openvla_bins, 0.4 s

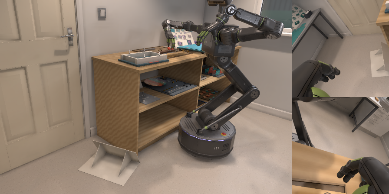R 233 -478 2133, -5 92 38, 36 37 -86, 68, tips 15 5 124, 24 88 125, 6 88 125, -10 40 66, -21 39 59. L 378 -329 1398, -3 93 36, 99 -1 13, 96, tips 15 12 123, 21 -106 124, 4 -106 125, -13 -107 122, -28 -104 102. Base. Camera 1254, 3 -93 -37

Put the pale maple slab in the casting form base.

155 121 156 129 77 106 179 128 128 128 128 128 128 128 128 128 128 128 128 128 128 128 128 128 128 128 128 128 255 128 128 128 128 128 128 128 128 128 128 128 128 128 128 128 128 128 128
